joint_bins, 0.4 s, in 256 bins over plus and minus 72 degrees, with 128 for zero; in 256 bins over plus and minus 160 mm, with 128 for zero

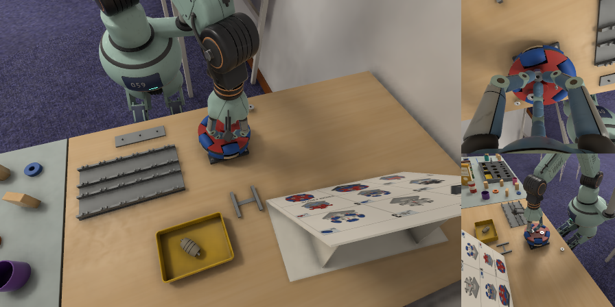R joints -31 29 85 -6 57 163, 458 278 101, -1 0 -100, -64 -77 0, 13, tips 0 -14 146, 11 10 147, -12 7 146. Torso joints 211. Base. Camera 791 215 572, -49 11 -86, 17 98 3

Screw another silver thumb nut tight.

128 128 128 128 128 40 31 128 127 129 130 127 128 127 129 129 128 128 128 128
